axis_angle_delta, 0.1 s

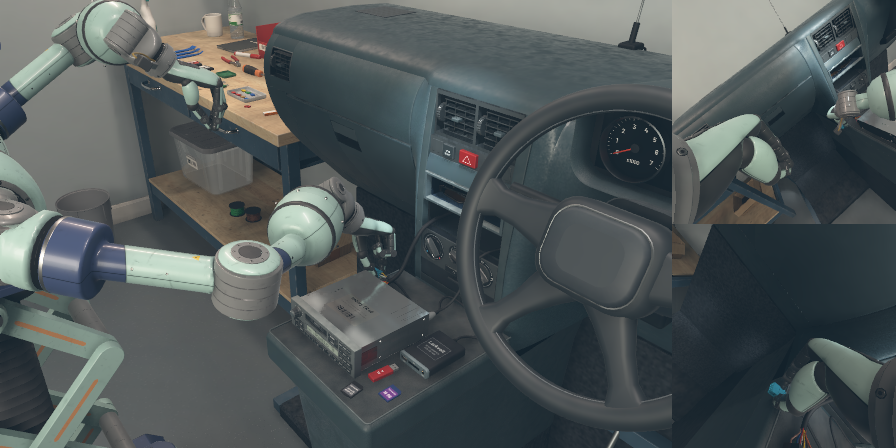R 694 -291 13, 2 -26 -96, 100 9 0, 2, tips 15 33 125, 16 57 126, 7 44 68, -10 40 60. L 476 -43 311, 10 -4 -99, -98 17 -10, 0, tips 14 -45 123, 20 -51 126, 6 -49 125, -12 -51 122. Camera 0 -1102 713, 51 71 -49, 80 -60 -2

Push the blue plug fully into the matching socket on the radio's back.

right position: 0.0 0.0 0.0; gripper: 0.0; thumb: 0.1 1.1 -0.3; index: 0.2 -1.0 -0.4; middle: 0.0 0.0 -0.3; ring: 0.0 0.1 -0.2
left position: 0.0 0.0 0.0; thumb: 0.4 -2.4 -1.2; index: -0.1 1.7 -0.8; middle: -0.1 0.8 -0.4; ring: 0.0 0.1 0.0
